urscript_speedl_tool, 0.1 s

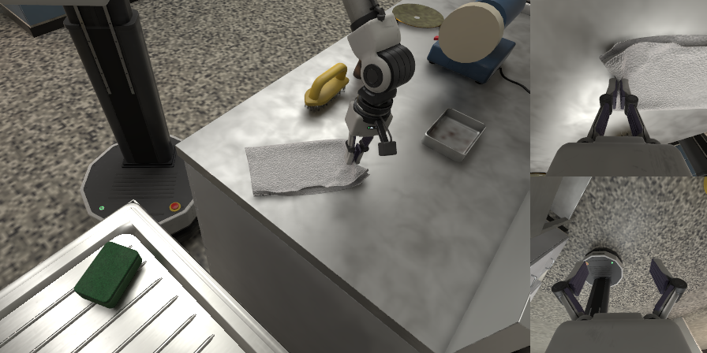R -722 468 280, 0 100 0, -100 0 -4, 96. L 210 539 499, -3 100 0, -99 -3 -12, 4. Camera 566, 3 78 63, 100 -3 0

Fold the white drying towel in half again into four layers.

speedl(in_tool([-0.007, 0.007, -0.003, 0.00, 0.00, 0.00]), a=5) # right
rq_move(0) # right
speedl(in_tool([-0.003, 0.004, -0.003, 0.00, 0.00, 0.00]), a=5) # left
rq_move(238) # left
